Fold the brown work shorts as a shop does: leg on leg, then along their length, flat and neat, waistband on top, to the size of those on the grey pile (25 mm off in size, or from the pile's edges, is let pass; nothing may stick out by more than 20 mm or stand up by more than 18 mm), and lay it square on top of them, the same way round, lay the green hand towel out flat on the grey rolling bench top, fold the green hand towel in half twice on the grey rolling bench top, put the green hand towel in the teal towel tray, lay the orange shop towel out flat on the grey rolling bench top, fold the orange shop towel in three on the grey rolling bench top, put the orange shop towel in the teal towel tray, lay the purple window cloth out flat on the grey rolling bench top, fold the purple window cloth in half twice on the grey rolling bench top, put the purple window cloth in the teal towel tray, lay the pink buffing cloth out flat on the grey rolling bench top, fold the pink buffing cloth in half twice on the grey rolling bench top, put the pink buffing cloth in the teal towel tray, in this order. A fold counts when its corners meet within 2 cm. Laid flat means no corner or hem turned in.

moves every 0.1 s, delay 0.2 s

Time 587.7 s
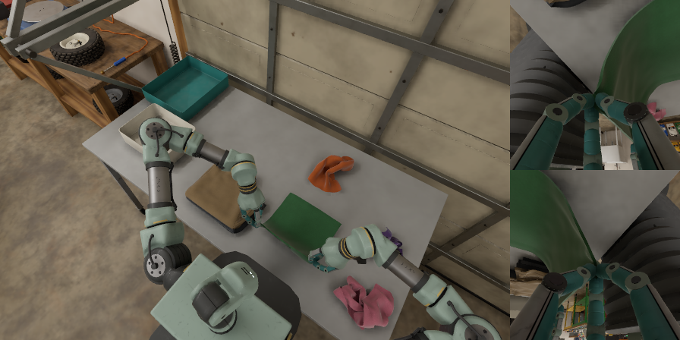C557 R551738318457590505443477421001t500493648i507505647m492506649e619682259 L502741353518590460557523579000t500508649i506495649m497493648e426666388

hold
hold
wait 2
R502499502 L502498502
R505499506500500499500 L505498506501500501500
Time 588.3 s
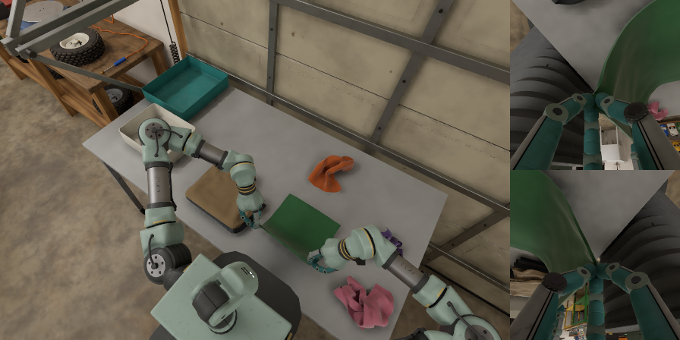C557 R551739318456590504443476421001t500493648i507505647m492506649e619682259 L502741352517590460557524579000t500508649i506496649m497493648e426666388

R509499512 L511499512
R511499517500499498500 L515500517502500501500
R514499520500499498500 L518500521502500500500
R516499522500499497500 L519500523503500500500
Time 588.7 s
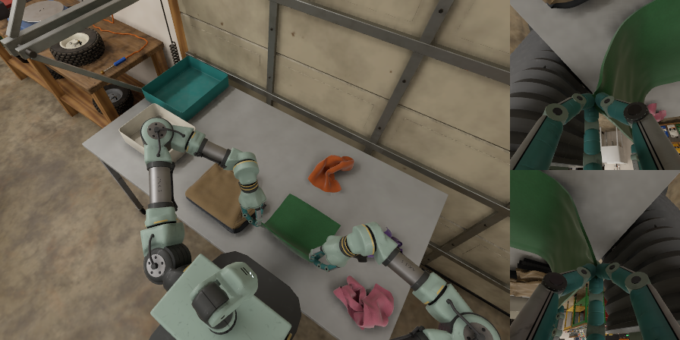C557 R554739322457590504443477421001t500493648i507505647m492506649e618682261 L505742356516590461557524579000t500508649i506496649m497493648e429666388

R517499524 L520499525
R518500525500500497500 L520499525503500500500
R519503524499499498500 L519502524502501502500e526500502
R520507522497499498500 L518507522501501503500
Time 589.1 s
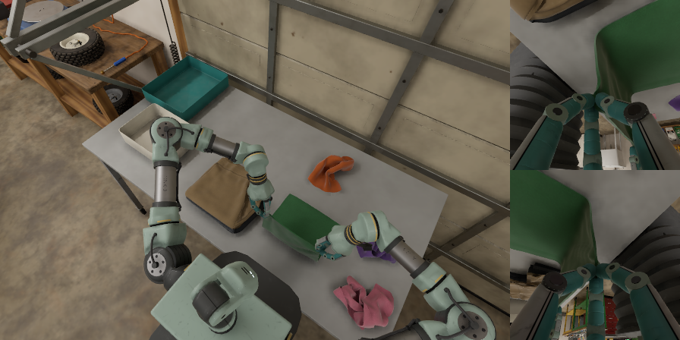C557 R560739331460591504443478421001t500493648i507505647m492506649e617681266 L513742365516592463557522579000t500508649i506496649m497493648e436666389

R518513520496499498500 L518512520500501504500
R516518519496499498500 L517517518500500504500
R514520518496499498500 L515520517501501505500
R513520517496500499500 L512520516501501505500
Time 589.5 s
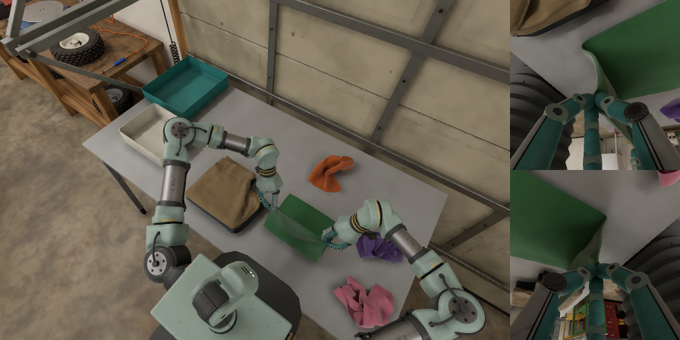C557 R567743339462592499444476421001t500493648i507505647m492506649e615682274 L519746373511592463557524579000t500508649i506496649m497493648e446668390

R512521517496500499500 L512520516501501504500
R513522518496499498500 L511520516500500504500
R513522518497499498500 L513520516500501504500
R513522518497499497500 L514519516501501504500
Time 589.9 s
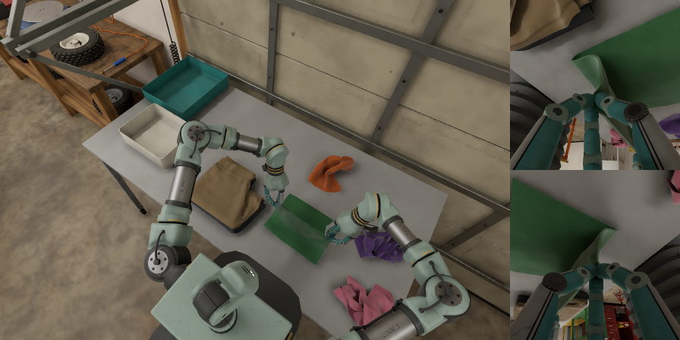C557 R572750345463593494444472422001t500493648i507505647m492506649e613685279 L523753379506593464556527578000t500508649i506495649m497493648e453671391

R514522517497499497500 L515519516502501504500
R514522517497499497500 L515518516502501504500
R512520515497499498500 L513517514501501503500
R509518513497499498500 L511516513501501503500
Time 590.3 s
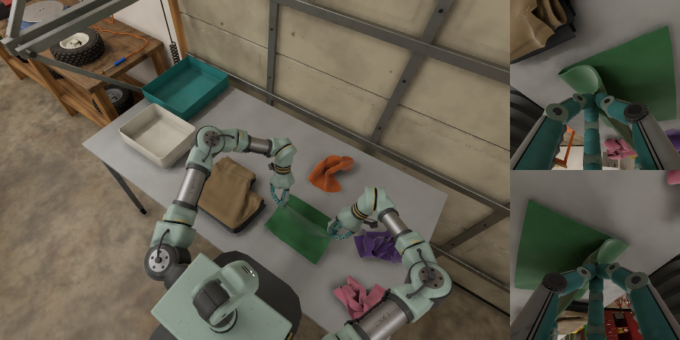C557 R578760352466593489444470422001t500493648i507505648m492506649e607689290 L529761386500593464555530578000t500509649i506496649m497493648e466678390

R508514510 L507513509
R506511508499499498500 L505509506501501502500
R504506504 L502504503501500501500
R501501501500500499500
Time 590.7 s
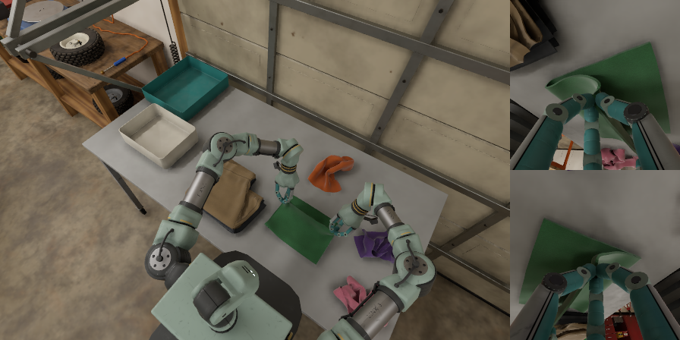C557 R581766357468594486445469423001t500493648i507505648m492506649e603693296 L533767391496593465555531577000t500509649i506496649m497493648e473683389

hold
hold
hold
R500501501 L500500501
R502503503500500499500 L501502503501501500500
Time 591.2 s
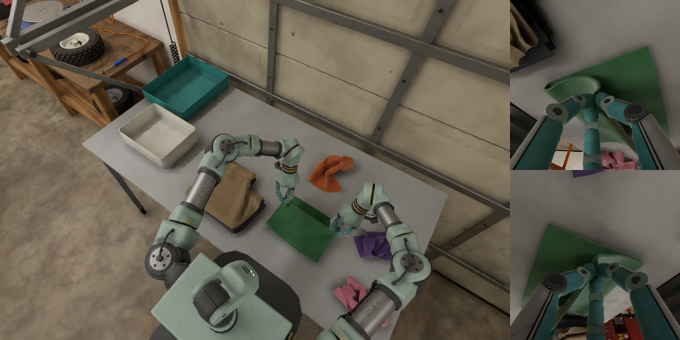C557 R582767357468594486444469423001t500493648i507505648m492506649e603693297 L533767391496594465555531577000t500509649i506496649m497493648e474684389

R504506505500499498500 L504506505502501500500
R506507507500499497500 L506508506503501500500e511515498
R508509508500499497500 L508510507503501500500
R509510509501500496500 L508511508504501500500
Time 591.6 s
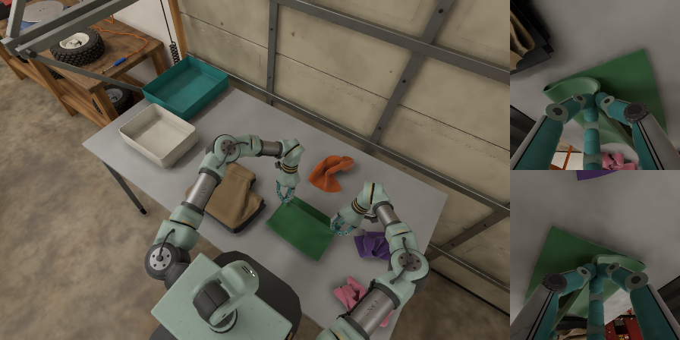C557 R583768359469594486444470423001t500493648i507505648m492506649e602694298 L534768392496594466556530577000t500509649i506496649m497493648e475685388

R509512509501499495500 L508512508504501500500
R509513509502499495500 L508512508505501500500
R507512508502499495500 L508511507505501500500
R506511507502499495500 L506510507506500500500
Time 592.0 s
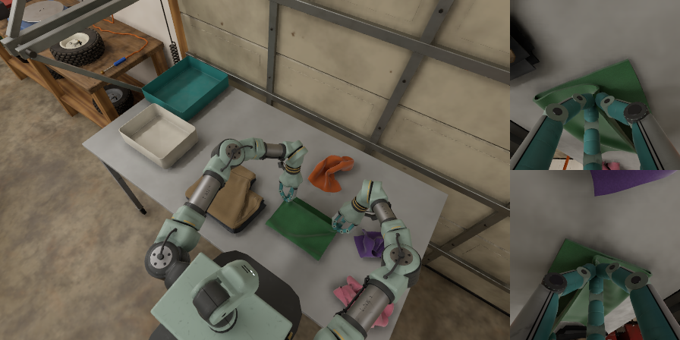C557 R586773363474596486444473422001t500493648i507505648m492506649e597697303 L537773396495596471557527578000t500509649i506496649m497493648e480690387

R505509505502500495500 L505507505505500500500
R504507502501500496500 L503505503504500500500
R502504500
L500501500
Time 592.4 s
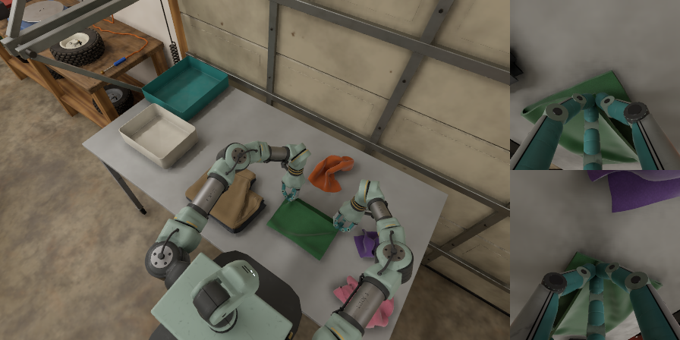C557 R589777366480597488443478421002t500493648i507504647m492507649e596699305 L540777399495597477557522579000t500509649i506496649m497493648e483692386

hold
L499499499
hold
Lm512511491
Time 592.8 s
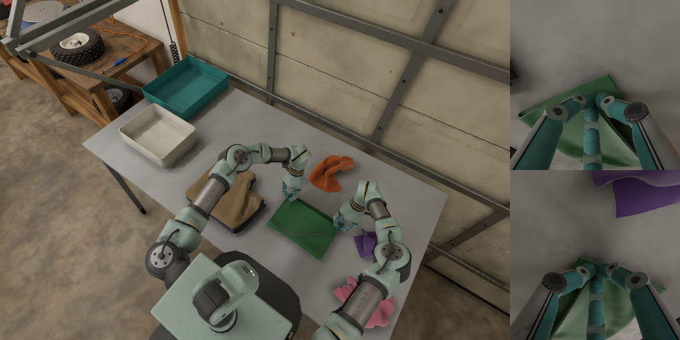C557 R590778366481597488443479421002t500492649i507504647m492507649e595700306 L541778400495597478557521579000t500509649i506496649m497493648e484693385

Rt500508494i492495494m511492492 Lt500491495i491506493m507508494
Rt500497497i502501498m500498496 Lt500502497i501500496m496501497
Rt500491498i508505499m493502497 Lt500509498i509496498m488497499
Rt500490499i509506500m492503498 Lt500509498i510495499m487496499
Rt500491500i508505501m492504500 Lt500508498i511495500m487497500
Rt500497500i504502501m496502501 Lt500503499i505497500m494499500
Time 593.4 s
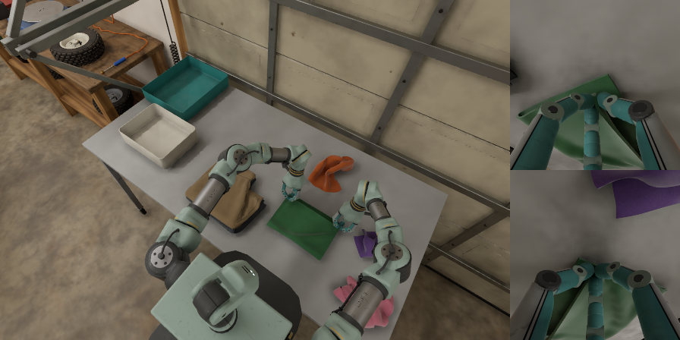C557 R590778366481597488443479421010t500486646i511506646m489507646e595700305 L541778400495597478557521579009t500514647i510494646m492492646e484693385

Lt500501500i501499500
Lt500499501m500501501
R499499499501500498500m501500500 L499499499503500499500
R500499500503499495500 L499499500506500499500
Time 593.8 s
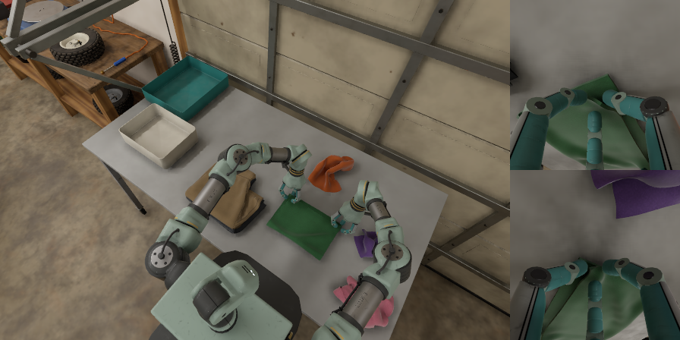C557 R590778366481597488443479421022t500481647i516509647m483509647e595700305 L541778400495597478557521579022t500519646i516490646m483490646e484693385

R500498501504499491500 L499500501510501499500m501500500
R501498503506499488500 L500500503513501498500
R502498505506499487500 L501499507514501498500e496498501
R505499507506499487500 L502498510514501498500
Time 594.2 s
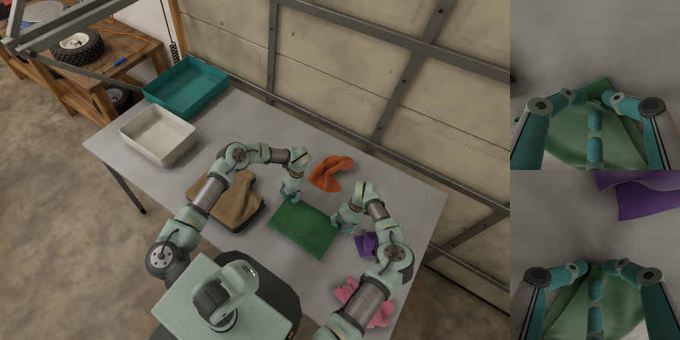C557 R590778367490599492442488419022t500481647i517509647m484510647e597697304 L541779401496599488558512581021t500518647i516490646m484491647e482690386

R507499507505500488500 L503498513513500498500
R508499507505500489500 L503498514512500498500
R509499505504500491500 L503499513509500499500
R508498505504500493500 L502499512508501499500
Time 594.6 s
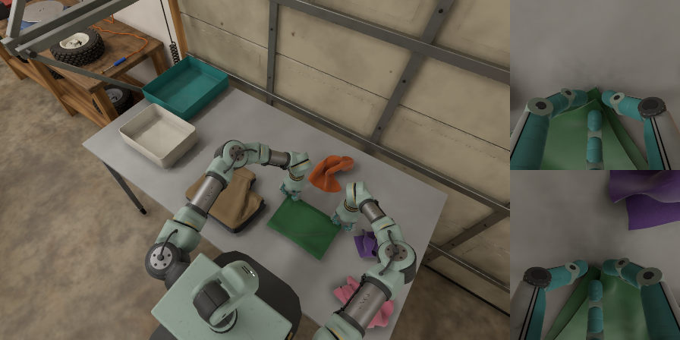C557 R593779370506600499442503419022t500481647i517509647m484509647e597695304 L542778406498600505558497581021t500518647i516490646m484491647e481688386

R506497504503500495500 L502500510506500499500
R505498503502500496500 L500500508
L500500504502500500500
hold
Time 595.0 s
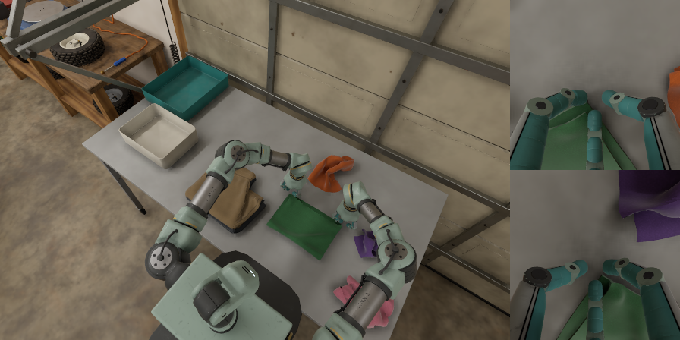C557 R596778372513599503442510419022t500481647i517509647m484509647e596694305 L543779410499599513558490581021t500518647i516490646m484491647e482688386

hold
hold
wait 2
R493496496500503501500t500492500i507504500m492504500 L498497498500502500500t500509500i507496500m493496500
R487493493500506502500t500484500i513508500m486508500 L498495498499506500500t500516500i514492500m486492500
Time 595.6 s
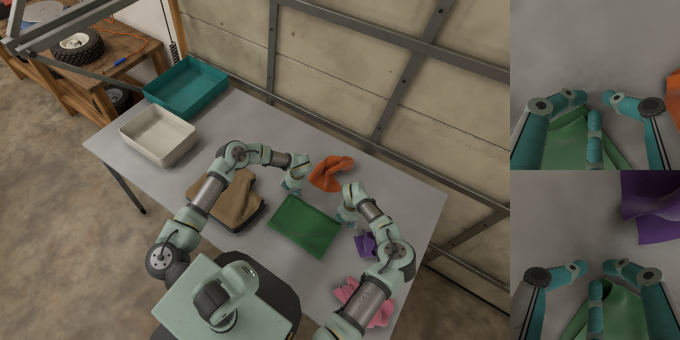C557 R597778373514599503442511419022t500481647i517509647m484509647e596694305 L543779411499599514559490580021t500518647i516490646m484491647e483688386

R478488489500510503500 L497493498499510500500t500515500
R471484487500513503500 L496491498498513499500
R465481486500516504500i504502500 L495489498498516499500
R461481486500518505500 L495488498498518500500
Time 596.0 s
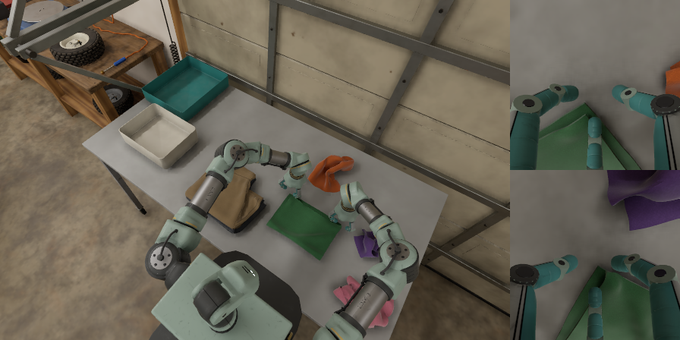C557 R590775370511599502434509426051t500466647i528517647m472517647e597691303 L542777411500599512567491574051t500534647i529483646m471483647e481687386

R461483487500519506500 L495488498498519500500
R461486488500519506500 L495490498497519500500
R463488490500519505500e496495504 L496492498497519500500
R463491493500519505500 L496494497497519500500
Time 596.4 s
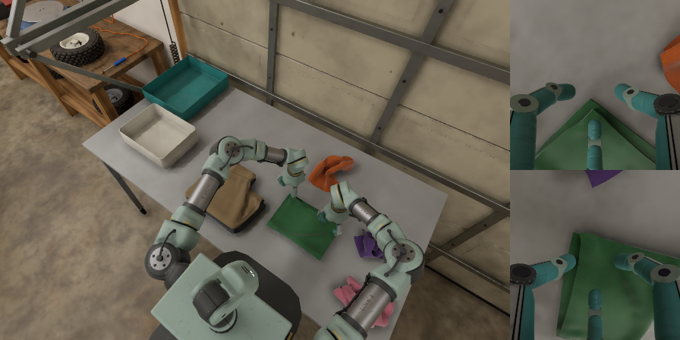C557 R578770365506600501420505441053t500465647i530517647m470517647e598688302 L541774410503599510580492559054t500535647i530482646m470483647e478685387

R464495496500519503500 L496495496498519500500
R464499499500519502500 L495498495499519500500
R463500502500519500500 L496499494499519500500
R462499505500520500500 L497499494499519500500
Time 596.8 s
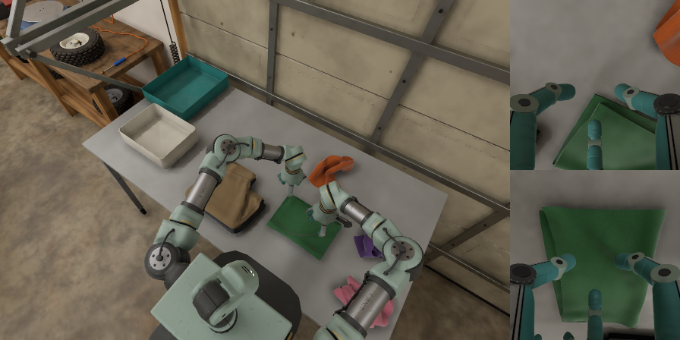C557 R565767363501600500408501462053t500465647i530517647m470517647e596687303 L540772409504600505592494538054t500535647i530482646m470483647e475684388

R460498505500520499500 L497498492499520500500
R458498505500520499500 L497499491500520500500
R458500506500519499500 L497498491500520500500
R459502508500520499500 L497499492500520501500
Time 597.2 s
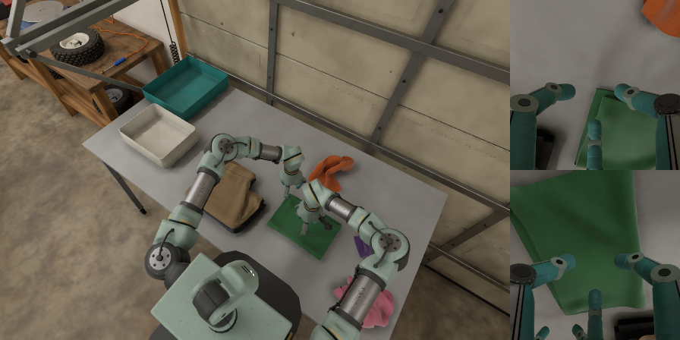C557 R549767365502600500401502489053t500465647i530517647m470517647e588688311 L539772407506600503599494511054t500535647i530482646m470483647e473684389

R460503510500520499500 L497499492499520501500
R461502511501520499500 L498499491499519500500
R464502511501519499500 L498499491499519500500
R467503510501519499500 L498498491500519500500
